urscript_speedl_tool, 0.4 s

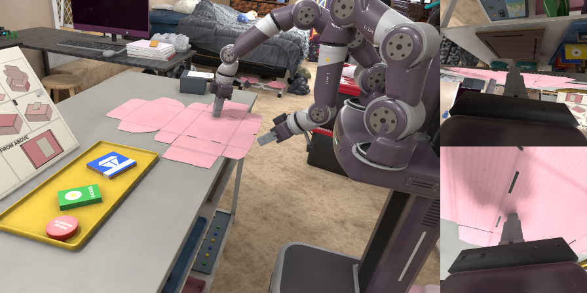R 30 466 1128, -13 99 -4, 30 0 -95, 0. L 183 466 933, -60 68 41, -56 0 -83, 0. Base. Camera 1283, 5 47 88, 100 -10 0

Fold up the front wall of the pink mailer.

speedl(in_tool([0.000, 0.000, 0.000, 0.00, 0.00, 0.00]), a=5) # right
rq_move(255) # right
speedl(in_tool([0.037, 0.015, 0.095, 0.00, 0.00, 0.00]), a=5) # left
rq_move(255) # left
set_base([0.000, 0.000, 0.000])
